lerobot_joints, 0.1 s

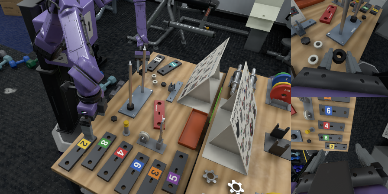R joints 150 6 -53 86 46 -85 -32, 416 -568 1055, 0 0 -100, 0 -100 0, 94. L joints 125 21 9 119 95 -42 20, 437 85 807, 20 -80 -57, -97 -24 0, 39. Torso joints 688. Base. Camera 655 -990 1631, -12 71 -69, 98 21 5
{"right_j1.pos": 149.8, "right_j2.pos": 6.0, "right_j3.pos": -52.8, "right_j4.pos": 85.7, "right_j5.pos": 46.1, "right_j6.pos": -85.4, "right_j7.pos": -32.3, "right_grip.pos": 100, "left_j1.pos": 125.5, "left_j2.pos": 20.6, "left_j3.pos": 9.1, "left_j4.pos": 118.9, "left_j5.pos": 95.2, "left_j6.pos": -41.8, "left_j7.pos": 20.2, "left_grip.pos": 41, "t1.pos": 688.0, "forward.pos": 0.0, "left.pos": 0.0, "turn_left.pos": 0.0}

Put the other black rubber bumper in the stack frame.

{"right_j1.pos": 149.9, "right_j2.pos": 6.0, "right_j3.pos": -52.8, "right_j4.pos": 85.8, "right_j5.pos": 46.1, "right_j6.pos": -85.4, "right_j7.pos": -32.3, "right_grip.pos": 100, "left_j1.pos": 135.4, "left_j2.pos": 18.6, "left_j3.pos": 9.0, "left_j4.pos": 122.4, "left_j5.pos": 89.6, "left_j6.pos": -42.0, "left_j7.pos": 30.6, "left_grip.pos": 31, "t1.pos": 688.0, "forward.pos": 0.0, "left.pos": 0.0, "turn_left.pos": 0.0}
